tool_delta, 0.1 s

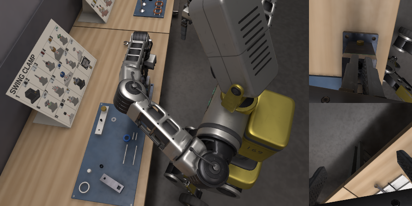R 151 664 765, 0 100 0, -65 0 -76, 110. L -68 786 613, 0 100 0, 96 0 -28, 9. Base. Camera 898, -2 87 50, 100 2 0

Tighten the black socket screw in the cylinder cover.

R500500500 L499502500500500558492 B500500500
